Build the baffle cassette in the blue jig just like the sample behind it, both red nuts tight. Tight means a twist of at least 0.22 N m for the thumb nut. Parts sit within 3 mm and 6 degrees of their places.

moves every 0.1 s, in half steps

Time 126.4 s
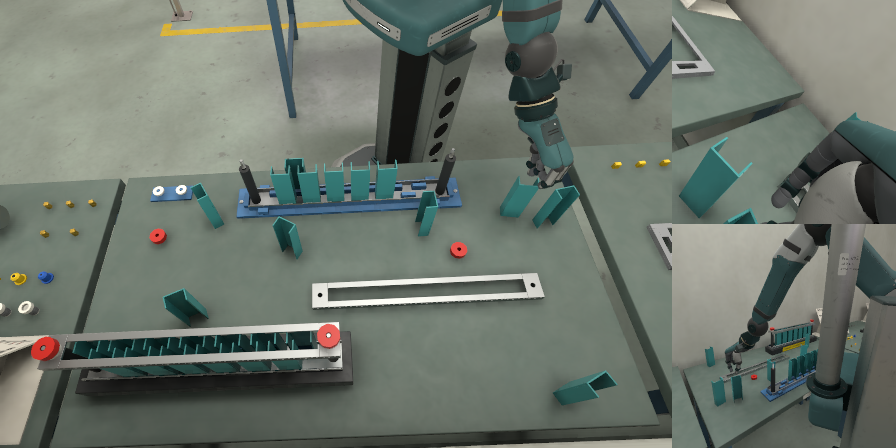C560 R592658361508600503535500406007t515531624i515563626m506543574e552534429

R502518501
R502536501498500499500
R500544500
R500538500t500506500i501494500
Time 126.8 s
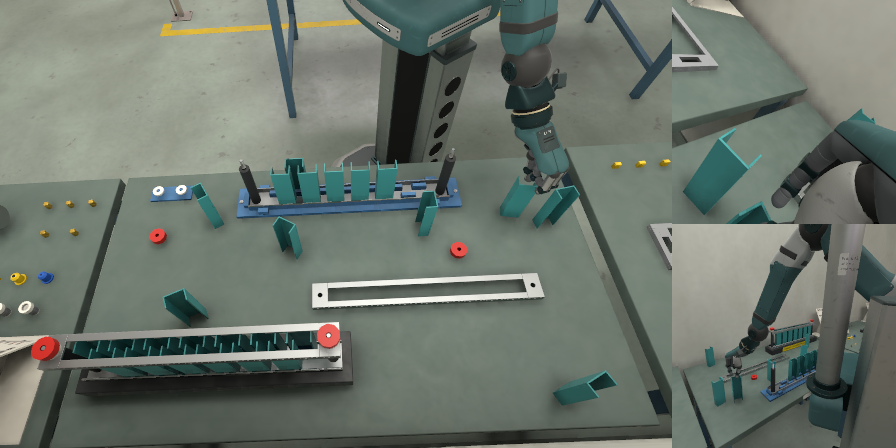C560 R592663361508600503535500406007t515531624i515563626m506543574e554537426

R497524503
R495510502i501494500
R493500501t500505500i501494500
Rt500505500i500494500
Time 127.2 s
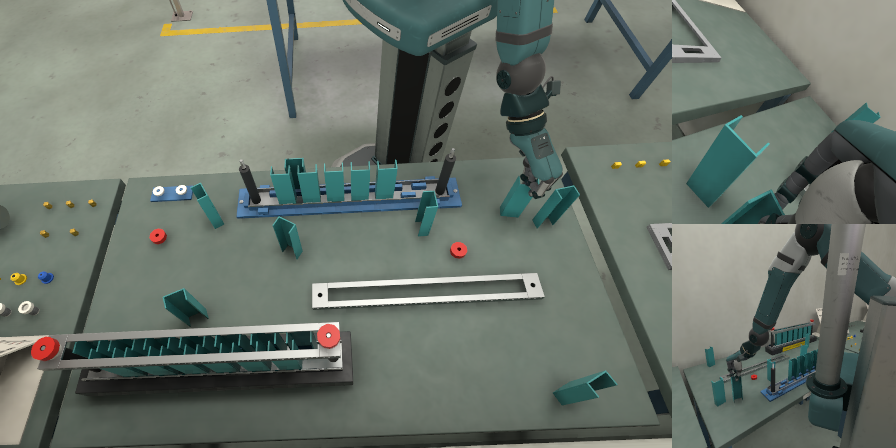C560 R591667361508600503535500406000t515537625i516557626m506543574e554539425

Rt500505500
Rt500503498i500496498
Rt500503498i501496498m500500497
Rt500507498i501493498
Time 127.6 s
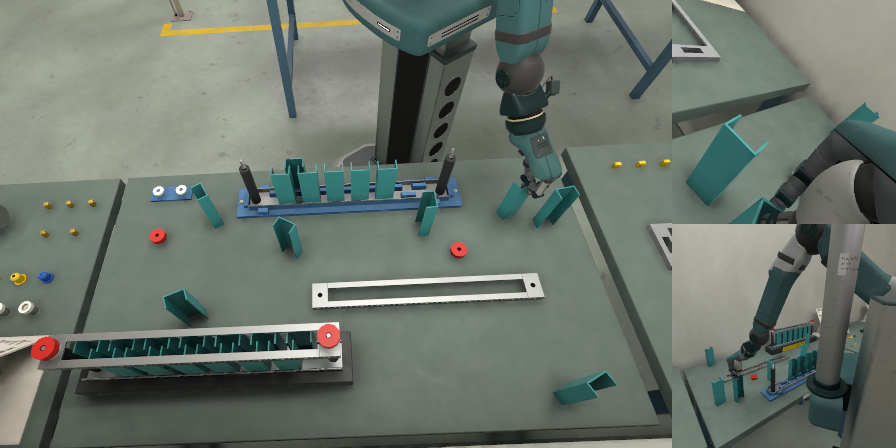C560 R591667361508600502535500406000t515539624i516553626m506543573e554539425

Rt501507499m500500497
R500496500m500500497
R500476500
R500450500
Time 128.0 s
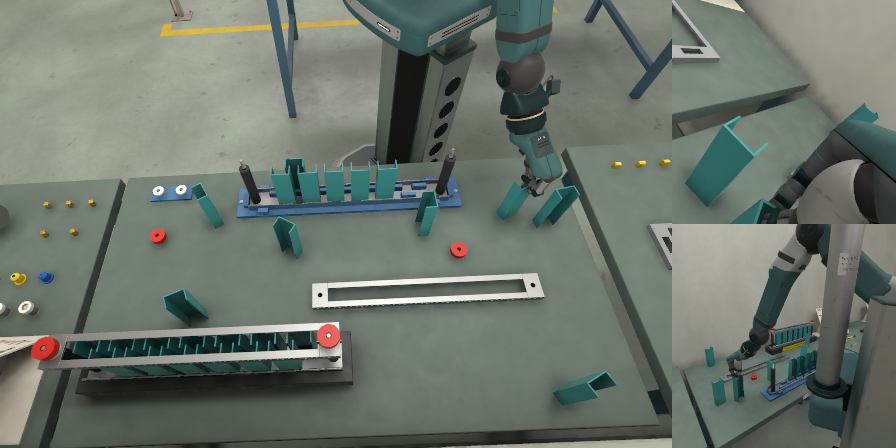C560 R591666361508600502535500406000t514540625i516553626m506543569e554538426

R499422502
R499402502
R500394500
R500398500
